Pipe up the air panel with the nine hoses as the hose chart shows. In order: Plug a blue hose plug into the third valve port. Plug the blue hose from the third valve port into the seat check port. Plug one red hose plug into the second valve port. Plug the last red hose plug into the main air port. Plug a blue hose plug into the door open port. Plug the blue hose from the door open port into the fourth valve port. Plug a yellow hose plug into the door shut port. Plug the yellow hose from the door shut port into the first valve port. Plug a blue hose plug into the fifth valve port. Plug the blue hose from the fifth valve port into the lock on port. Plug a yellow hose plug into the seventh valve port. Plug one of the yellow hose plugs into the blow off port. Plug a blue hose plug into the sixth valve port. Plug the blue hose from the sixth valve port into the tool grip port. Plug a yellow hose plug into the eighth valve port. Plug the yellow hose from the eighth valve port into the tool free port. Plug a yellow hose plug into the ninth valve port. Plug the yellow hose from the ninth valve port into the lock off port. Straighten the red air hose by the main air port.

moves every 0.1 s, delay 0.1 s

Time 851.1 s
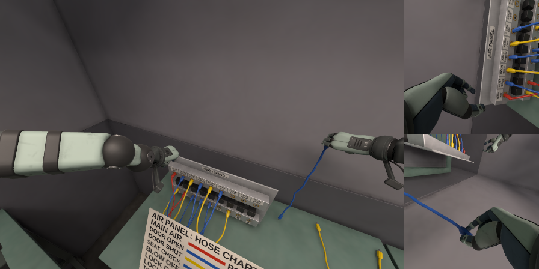C534 R613575343523557579407490535004t513527605i513550606m505537556r492535550e627559230 L468599342471588538430507429017t512481605i513440605m505464562r492466555e413525272

hold
hold
hold
hold
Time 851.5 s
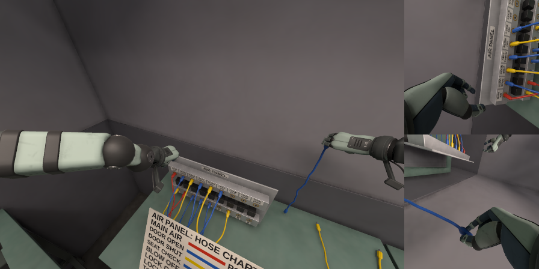C534 R613575343523557579407490535004t513527605i513550606m505537556r492535550e627559230 L468599342471588538430507429017t512481605i513440605m505464562r492466555e413525272

hold
hold
hold
hold
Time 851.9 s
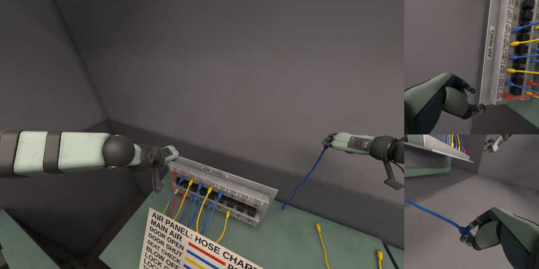C534 R613575343523557579407490535004t513527605i513550606m505537556r492535550e627559230 L468599342471588538430507429017t512481605i513440605m505464562r492466555e413525272

hold
hold
hold
hold
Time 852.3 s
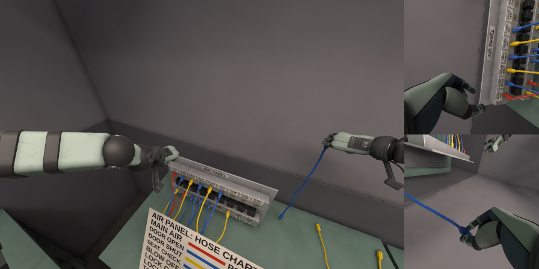C534 R613575343523557579407490535004t513527605i513550606m505537556r492535550e627559230 L468599342471588538430507429017t512481605i513440605m505464562r492466555e413525272

hold
hold
hold
Ri501493498
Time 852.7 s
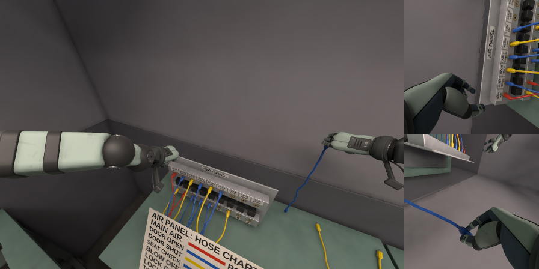C534 R613575343523557579407490535004t513527605i513550606m505537556r492535550e627559230 L468599342471588538430507429017t512481605i513440605m505464562r492466555e413525272

hold
hold
hold
hold
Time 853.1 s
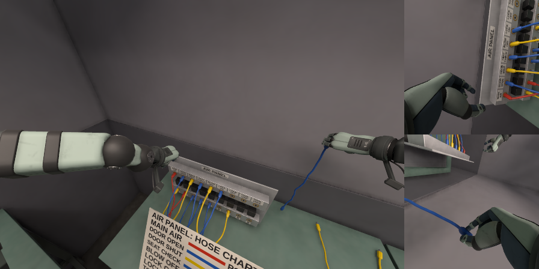C534 R613575343523557579407490535004t513526605i514549606m505537556r492535550e627559230 L468599342471588538430507429017t512481605i513440605m505464562r492466555e413525272

hold
hold
hold
hold
